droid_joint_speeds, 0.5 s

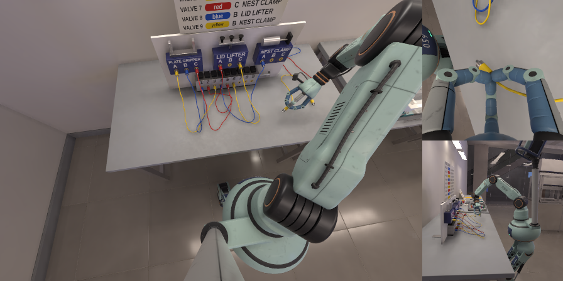R joints 40 44 84 20 78 5, 377 -242 73, -20 52 -83, 50 -67 -55, 2, tips 0 -10 130, 9 1 133, -7 1 133. Torso joints 285. Base. Head -9 68. Camera 28 201 661, 37 -6 -93, -16 -99 0

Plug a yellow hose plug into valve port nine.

[0.31, -0.25, 0.54, 0.53, -0.21, 0.15, 1.00, 0.000, -0.001, 0.002, 0.003, 0.003, 0.004, -0.003, 0.002, 0.005, 0.000, 0.000, 0.000, 0.000, 0.00, 0.00]
